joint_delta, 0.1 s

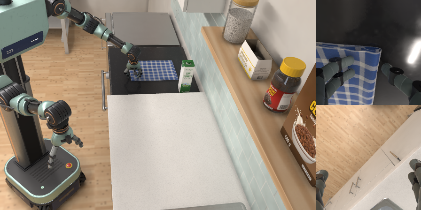R joints 57 0 58 0 -115 -90, 656 -237 1163, 0 0 -100, 0 100 0, 126, tips 0 -75 146, 12 74 147, -12 74 147. L joints -9 50 70 39 -75 34, 301 635 872, -16 21 -96, -70 -71 -4, 43, tips 0 30 146, 12 -30 146, -12 -29 146. Torso joints 891. Camera 1348 -702 2194, -38 62 -68, 80 59 9

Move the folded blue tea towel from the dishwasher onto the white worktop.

R501499499499500500500 L502497495497502497491t500494500i500505500m500505500
